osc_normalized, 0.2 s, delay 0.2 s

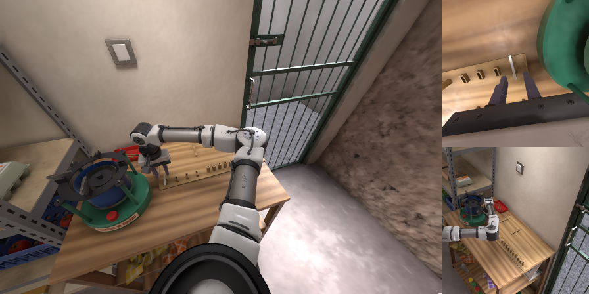R 691 182 82, 1 -1 -100, -16 99 -1, 33. Base. Camera 252 -13 618, 72 -12 -68, -16 -99 0

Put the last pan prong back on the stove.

[-0.004, -0.003, -0.099, 0.000, 0.000, 0.000, 0.40, 0.000, 0.000, 0.000]
